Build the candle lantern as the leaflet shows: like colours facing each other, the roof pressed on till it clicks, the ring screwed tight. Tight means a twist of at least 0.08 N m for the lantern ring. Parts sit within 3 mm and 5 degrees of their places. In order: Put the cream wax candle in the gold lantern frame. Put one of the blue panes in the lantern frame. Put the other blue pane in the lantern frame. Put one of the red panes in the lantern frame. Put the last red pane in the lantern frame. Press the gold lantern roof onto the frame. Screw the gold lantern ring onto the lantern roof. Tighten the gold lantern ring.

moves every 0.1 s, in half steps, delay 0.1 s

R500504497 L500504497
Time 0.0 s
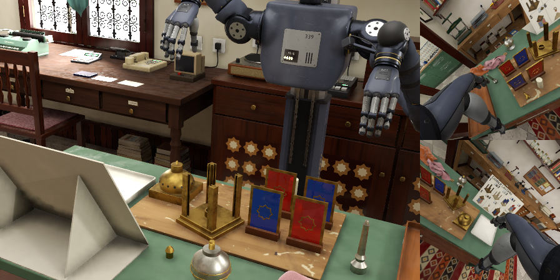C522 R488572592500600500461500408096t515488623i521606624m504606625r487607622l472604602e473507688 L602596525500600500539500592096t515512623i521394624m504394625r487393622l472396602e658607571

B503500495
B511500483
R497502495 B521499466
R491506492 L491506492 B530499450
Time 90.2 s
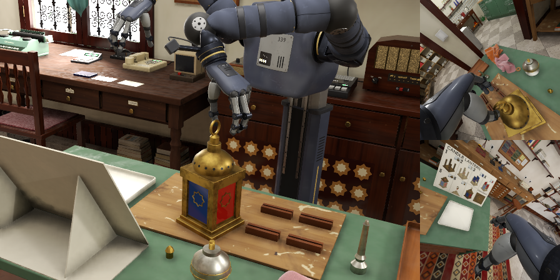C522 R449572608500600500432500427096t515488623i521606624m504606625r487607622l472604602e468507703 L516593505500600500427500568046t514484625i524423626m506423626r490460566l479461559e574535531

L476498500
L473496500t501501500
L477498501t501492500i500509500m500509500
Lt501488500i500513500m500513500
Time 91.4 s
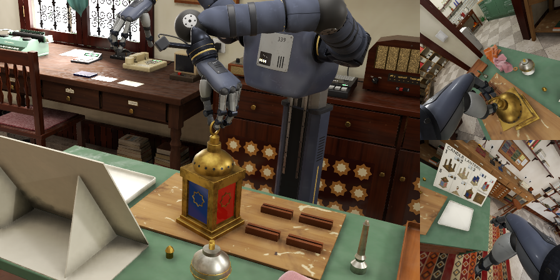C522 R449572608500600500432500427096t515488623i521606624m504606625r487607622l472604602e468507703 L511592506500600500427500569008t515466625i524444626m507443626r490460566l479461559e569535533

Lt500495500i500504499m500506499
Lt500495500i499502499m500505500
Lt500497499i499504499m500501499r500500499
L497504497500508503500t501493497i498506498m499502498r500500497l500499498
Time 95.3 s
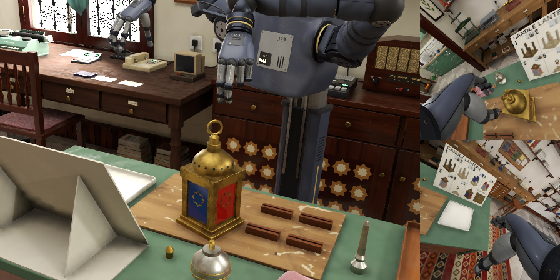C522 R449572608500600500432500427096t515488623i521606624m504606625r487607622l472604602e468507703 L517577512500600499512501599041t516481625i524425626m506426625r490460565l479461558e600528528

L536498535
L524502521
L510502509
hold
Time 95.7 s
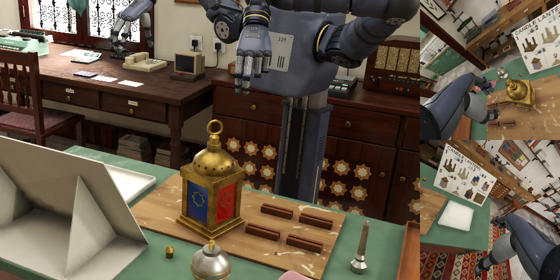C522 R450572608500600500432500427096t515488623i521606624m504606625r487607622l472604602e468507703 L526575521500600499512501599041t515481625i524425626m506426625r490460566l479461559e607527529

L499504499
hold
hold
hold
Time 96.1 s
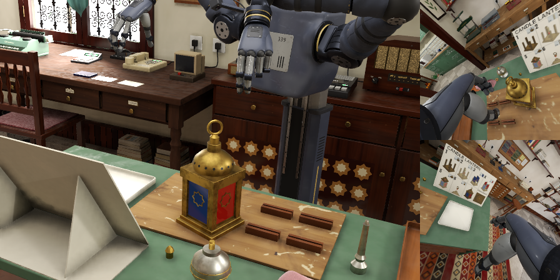C522 R449572608500600500432500427096t515488623i521606624m504606625r487607622l472604602e468507703 L526575521500600499512501599041t515481625i524425626m506426625r490460566l479461559e608527529

hold
hold
hold
hold
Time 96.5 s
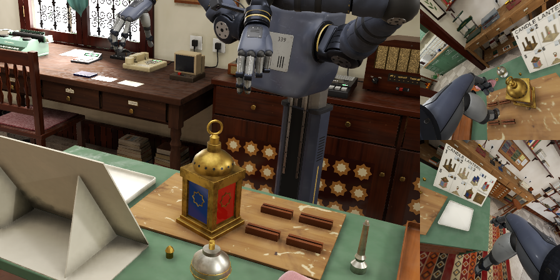C522 R449572608500600500432500427096t515488623i521606624m504606625r487607622l472604602e468507703 L526575521500600499512501599041t515481625i524425626m506426625r490460566l479461559e607527529

done
